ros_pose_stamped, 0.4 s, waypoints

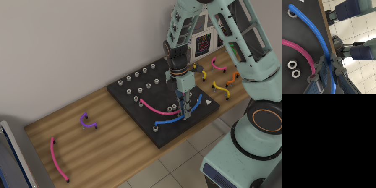R 306 -32 847, -35 5 -94, -93 12 35, 9. Base. Camera -51 547 1695, 48 -46 -75, -69 -72 0
pose: {position: {x: 0.3059, y: -0.0322, z: 0.8470}, orientation: {x: 0.648, y: -0.741, z: -0.133, w: 0.117}}
gripper: {position: 0.0090}
base: {forward: 0.0000, left: 0.0000, turn_left: 0.000}

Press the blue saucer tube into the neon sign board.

pose: {position: {x: 0.3055, y: -0.0320, z: 0.8404}, orientation: {x: 0.648, y: -0.741, z: -0.133, w: 0.117}}
gripper: {position: 0.0077}
base: {forward: 0.0001, left: 0.0000, turn_left: 0.000}
